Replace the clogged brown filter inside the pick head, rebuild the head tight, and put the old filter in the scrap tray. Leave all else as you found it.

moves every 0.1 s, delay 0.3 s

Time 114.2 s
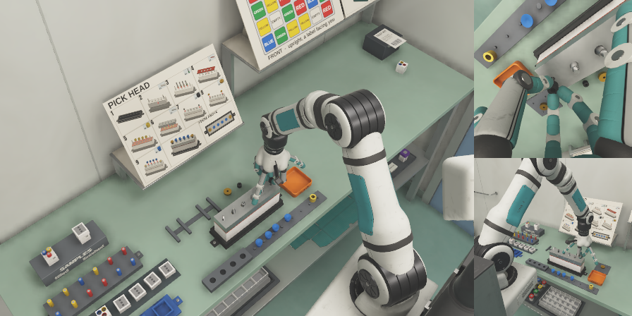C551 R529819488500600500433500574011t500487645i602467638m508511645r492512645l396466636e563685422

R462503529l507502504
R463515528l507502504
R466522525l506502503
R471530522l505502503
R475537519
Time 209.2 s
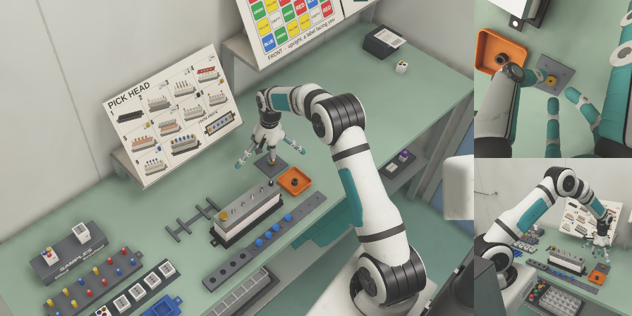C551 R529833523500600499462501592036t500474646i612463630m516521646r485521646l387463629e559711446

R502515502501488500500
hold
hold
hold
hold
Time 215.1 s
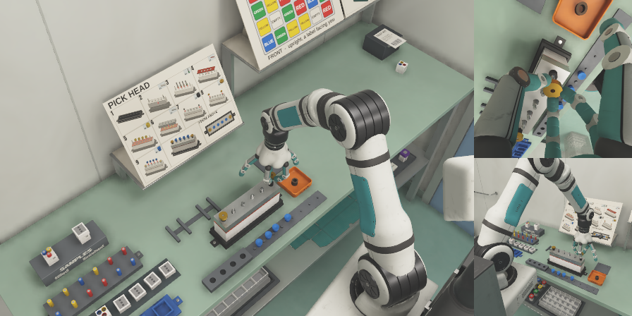C551 R529819489500600500525500403021t500482645i589471645m510515645r488515646l411471645e563686423

R501503499
hold
hold
hold
R501501499m494493495r508488492
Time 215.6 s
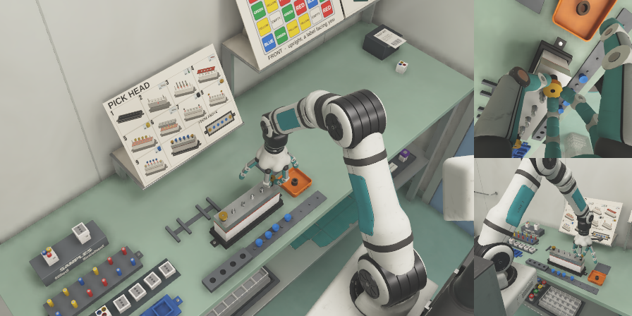C551 R529822489500600500525500403021t500482645i589471645m510515645r488515646l411471645e562687424

R501502499
R500503499
R500502499
R501501499
hold
hold
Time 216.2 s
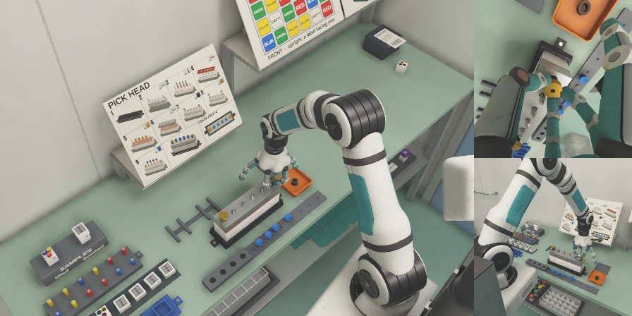C551 R529823488500600500525500403021t500482645i589471645m511515645r489515646l411471645e561688425

R501500500500522500500
R501500500500544500500
R501500499500552500500
R501500499500553500500
R501500500500553500500
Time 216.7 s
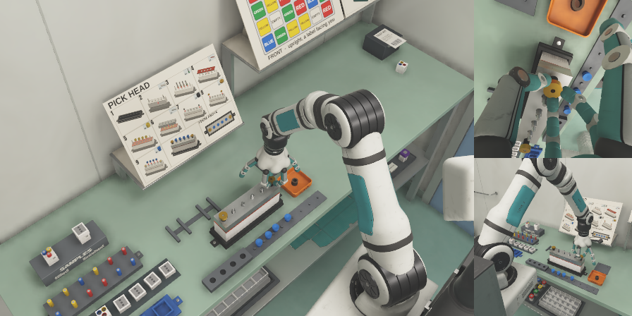C551 R529824488500600500494500400021t500482645i589471645m511514645r489515645l411471645e561688425

R501500500500553500500
R501500499500553500500
R501500499500554500500
R501500500500554500500
R501500500500553500500t500512494m492494496
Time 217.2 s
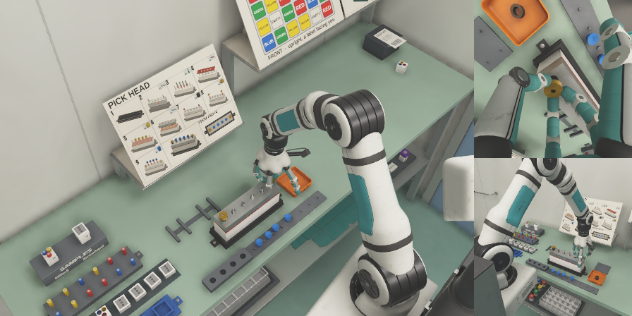C551 R529824488500600500413500450021t500483645i589471645m512514645r489515645l411471645e562688425

R501500499500553500500
R501500499500553500500
R501500500500553500500
R501500500500553500500
R501500500500554500500
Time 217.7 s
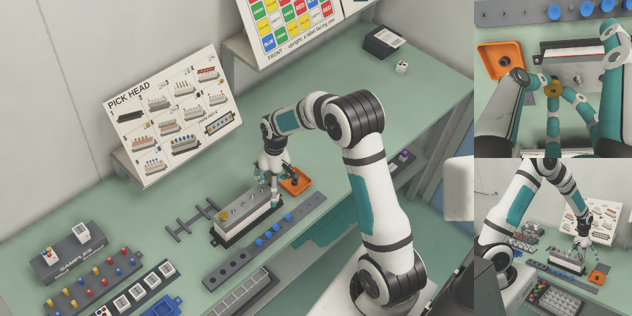C551 R529824488500600500411500546021t500483646i589471645m512515646r489515645l411471645e561688425

R501500500500554500500
R501500500500553500500
R501500500500553501500
R501500500500553501500m491494495r507489493
R501500500500553500500
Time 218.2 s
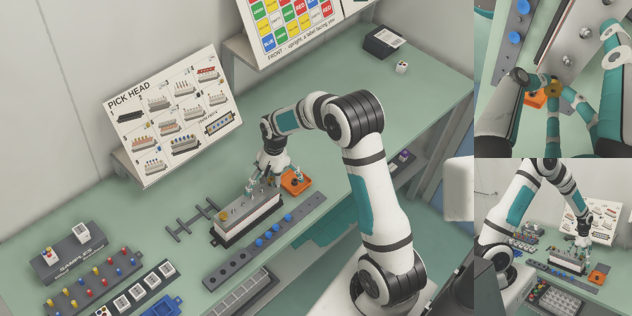C551 R529824488500600500491500600021t500482646i589471645m512514646r489515645l411471645e561688425

R501500500500554499500
R501500500500554500500
R501500500500553500500
R501500500500553500500
R501500500500553500500
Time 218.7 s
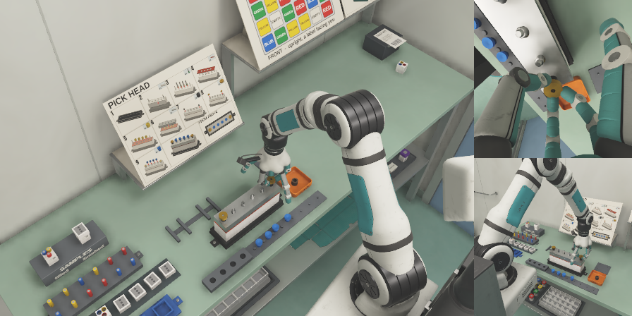C551 R529824488500600499579500562021t500482646i589471645m511515645r489515645l411471645e561688425

R502500500500553500500
R501500500500553499500t500511494m492495496r507490494
R501500499500554499500t500505497m497498498r504496497
R501500499500553500500t500499500m501500500r501500500
R501500499500539500500r500501500
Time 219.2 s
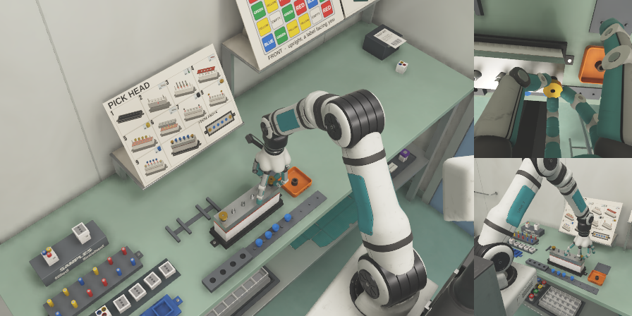C551 R529824488500600499595500468021t500482646i589471645m511515645r488515645l411471645e561688425

R501500500500518500500t500499500m500501500r499500500
Rm500501500r499501500
Rt500498500m501502500r498501500
R501499499501500500500t500496500m502504500r497503500
hold
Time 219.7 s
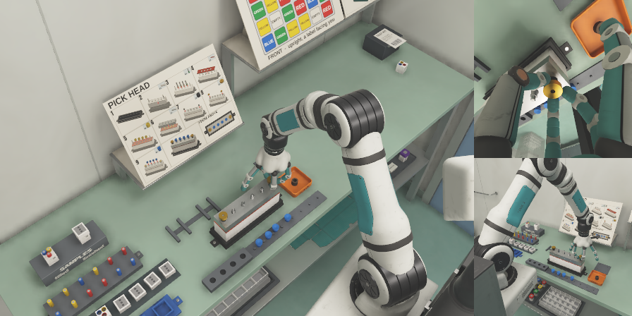C551 R529824488500600499563500422024t500480646i589471645m512516646r488517646l411471645e561688425

R501499499500490500500t500496500i511496494l489497494
R501499499500469500500i516495490m501502501l484495491
R501499500500453500500i516494489r499501501l486495492
R501499500500448500500t500499501i514495490l488496491
R501499499500447500500i509497492m501501500l491497492
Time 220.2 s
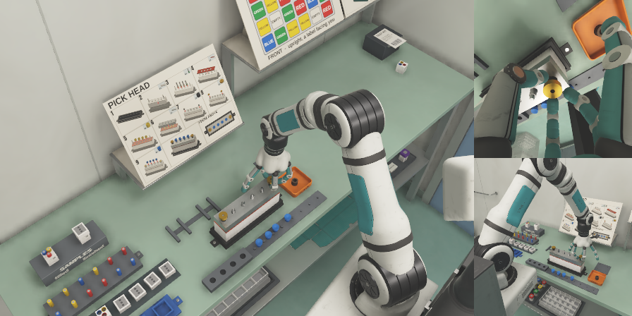C551 R529824488500600500578500437033t500475646i597469641m514519646r485520646l403469641e561688425

R501499499500447500500i506498495r500501500l492497493
R500499499500447501500i504499497
R500500500500447501500
R501500500500447500500
R501499499500447500500
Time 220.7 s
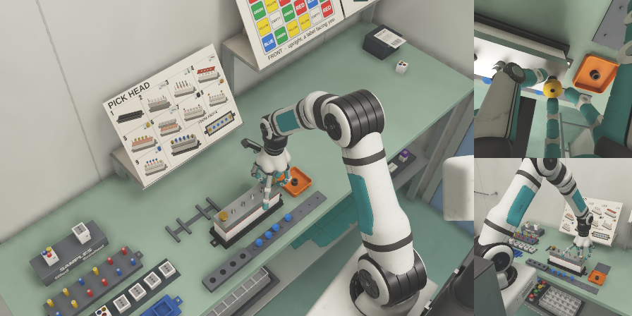C551 R529824488500600500595500530036t500474647i612464630m515521646r485521647l388463630e561688425

R501499499500447500500
R501499500500447500500
R501499500500447500500
R501499499500447500500
R501499499500447500500
